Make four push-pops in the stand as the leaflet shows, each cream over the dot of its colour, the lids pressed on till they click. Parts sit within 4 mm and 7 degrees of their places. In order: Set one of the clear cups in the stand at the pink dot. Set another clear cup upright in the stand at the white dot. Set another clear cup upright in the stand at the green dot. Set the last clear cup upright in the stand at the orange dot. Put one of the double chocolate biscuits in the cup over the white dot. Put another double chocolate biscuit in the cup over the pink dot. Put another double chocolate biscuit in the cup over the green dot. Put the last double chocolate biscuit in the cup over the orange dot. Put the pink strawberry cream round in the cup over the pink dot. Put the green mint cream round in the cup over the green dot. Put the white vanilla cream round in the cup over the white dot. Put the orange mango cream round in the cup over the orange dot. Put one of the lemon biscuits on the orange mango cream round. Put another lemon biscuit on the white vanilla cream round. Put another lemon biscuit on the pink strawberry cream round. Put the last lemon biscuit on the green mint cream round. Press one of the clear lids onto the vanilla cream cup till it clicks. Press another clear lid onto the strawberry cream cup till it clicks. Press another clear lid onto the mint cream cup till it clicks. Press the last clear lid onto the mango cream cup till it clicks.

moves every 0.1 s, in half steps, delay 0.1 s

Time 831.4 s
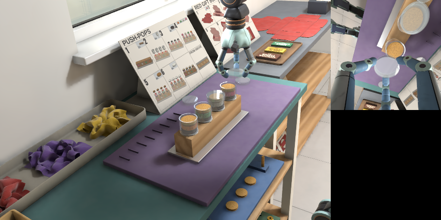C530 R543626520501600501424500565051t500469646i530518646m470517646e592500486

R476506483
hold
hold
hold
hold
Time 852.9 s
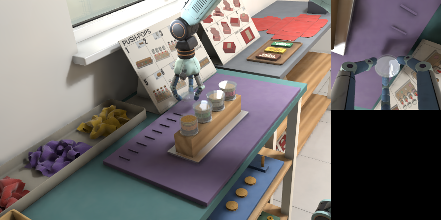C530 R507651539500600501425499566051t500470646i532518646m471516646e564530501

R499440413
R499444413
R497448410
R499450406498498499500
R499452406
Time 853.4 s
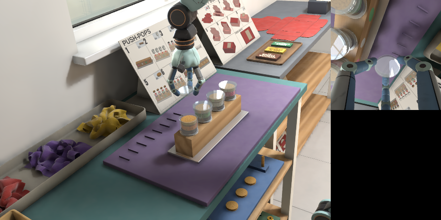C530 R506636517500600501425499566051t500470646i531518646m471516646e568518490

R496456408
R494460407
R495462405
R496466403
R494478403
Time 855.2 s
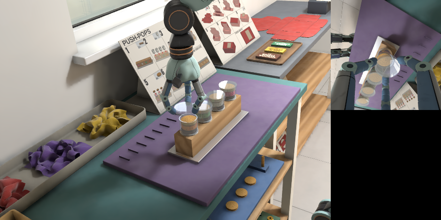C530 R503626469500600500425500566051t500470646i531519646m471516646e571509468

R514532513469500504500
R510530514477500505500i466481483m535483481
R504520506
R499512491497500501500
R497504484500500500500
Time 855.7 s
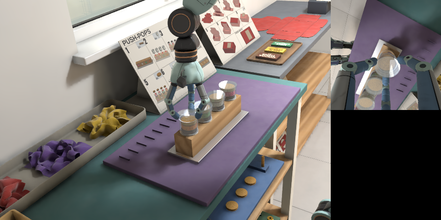C530 R505632470498599485424508565051t500470646i532519646m471517646e570511473

R500504489510500497500
R499506496520500496500
R499508496520500496500
R498508499516500497500
R499504502511500500500
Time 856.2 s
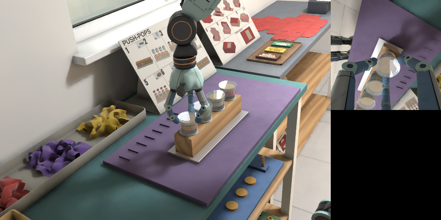C530 R505634469501600498424502566051t500470646i532519646m471517646e568512469

hold
hold
hold
hold
R500510500
R501518503
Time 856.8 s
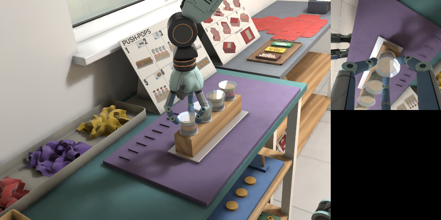C530 R505634469500600500424500566051t500470646i532519646m471517646e568512469

R501516503i466482483
R499512502
R499498502
R502484501
R502482501
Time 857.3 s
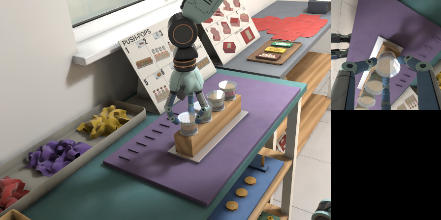C530 R505633469500600500425500566051t500470646i532518646m471517646e568511469

hold
Ri465483483m534483482
hold
hold
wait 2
R500510500
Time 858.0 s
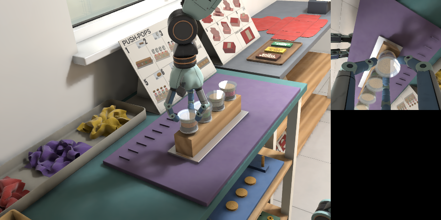C530 R505632469500600500424500566051t500470646i532519646m471517646e569511469

R499518502
R499514502
hold
R500502500
hold
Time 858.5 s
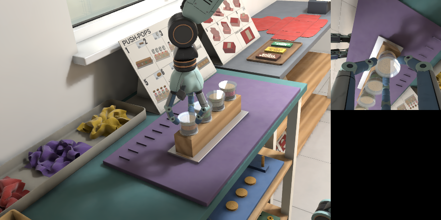C530 R505634469500600501424500566053t500469646i533519647m470518646e568512469

Rt500518493i472487489m527487488
Rt500506498i490495498m510495497
Rt500499500i501500500m499500500
Rt500497500i502501500m498501500
Rt500496500i504502500m496502500
Rt500488500i508504500m492505500
Ri507504500m493504500
Ri502501500
R500494500t500498501i498499500m499501500
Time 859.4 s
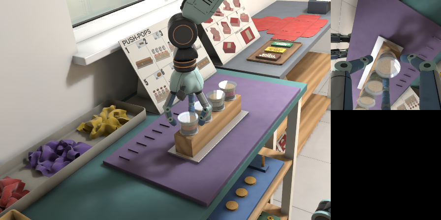C530 R505635469500600500424500566073t500457646i540523647m463522646e568512469

R499466497
R501432496
R513412494
R523406489
R535418478
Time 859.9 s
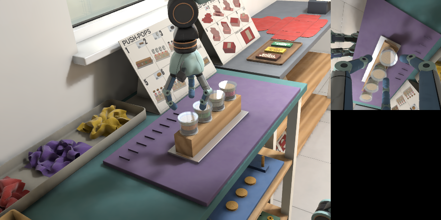C530 R507619468500600501424500566071t500457647i538522647m462522646e575506468

R541438472
R526466481
R508490494
R500500500
hold
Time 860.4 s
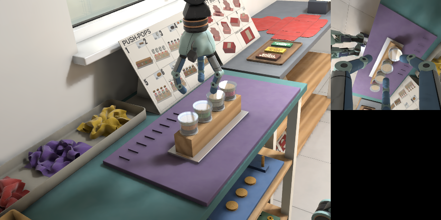C530 R513608464500600501424500566071t500457647i538522647m462522646e586499466

hold
hold
hold
hold
hold
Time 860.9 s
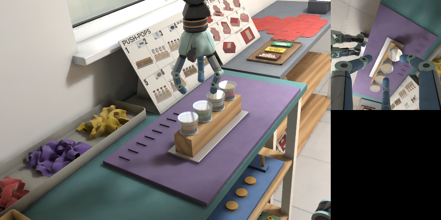C530 R513608464500600500424500566071t500457647i538522647m462522646e586499466

hold
hold
hold
hold
hold
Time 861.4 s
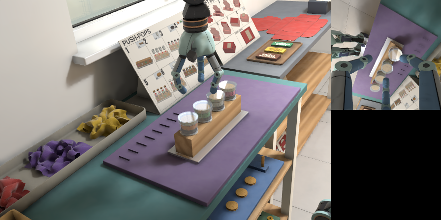C530 R513608464500600500424500566071t500457647i538522647m462522646e586499466

done
